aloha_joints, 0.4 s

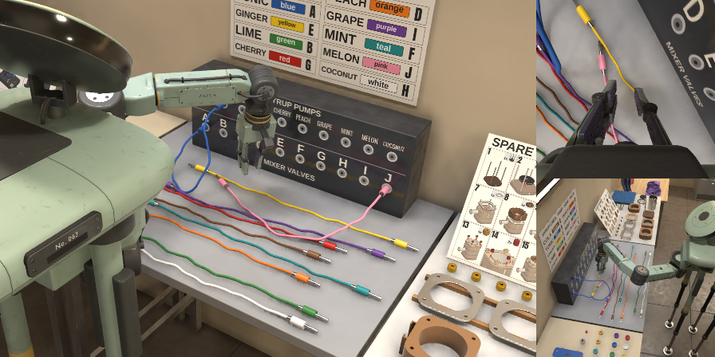R joints -50 110 87 94 -98 -93 -101, 779 50 92, 13 18 -98, 83 -56 1, 29. Torso joints 617. Base. Camera -423 -712 923, 73 43 -52, 53 -85 4
[-0.874, 1.925, 1.522, 1.645, -1.709, -1.627, -1.757, 0.24, 0.617, 0.000, 0.000, 0.000]

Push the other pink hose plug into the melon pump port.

[-0.991, 1.908, 1.540, 1.651, -1.700, -1.630, -1.826, 0.24, 0.619, 0.000, 0.000, 0.000]
